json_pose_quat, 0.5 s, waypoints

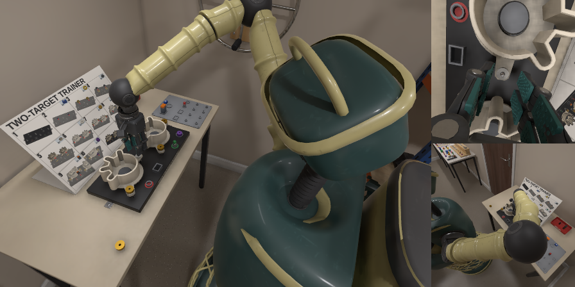R 611 -63 104, 0 0 -100, 99 12 0, 36. Base. Camera 101 324 737, 31 -64 -70, -85 -51 9
{"arm": {"position": [0.611, -0.063, 0.104], "rotation": [0.001, -0.664, -0.747, 0.000], "gripper": 0.036}, "base": [0.000, 0.000, 0.000]}

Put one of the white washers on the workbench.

{"arm": {"position": [0.611, -0.062, 0.094], "rotation": [0.000, -0.691, -0.723, 0.000]}}
